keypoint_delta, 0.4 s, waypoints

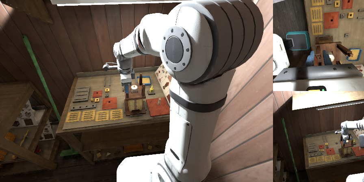R -54 465 462, 0 100 0, -14 0 99, 29. Head -6 46. Camera 722, 0 72 69, 100 0 0

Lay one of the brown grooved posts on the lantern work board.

R500500500499500508501500492 E500500
